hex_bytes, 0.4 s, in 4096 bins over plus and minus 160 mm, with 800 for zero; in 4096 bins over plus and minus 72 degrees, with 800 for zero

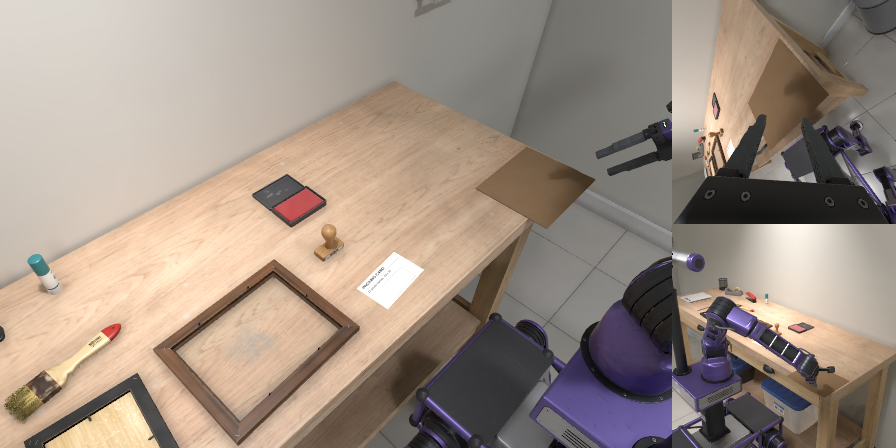R 618 690 871, -70 68 21, 68 73 -8, 52. Camera 780, 0 72 70, 100 0 0

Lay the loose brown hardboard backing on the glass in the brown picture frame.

91CAAB7B1A2E76280E6FA
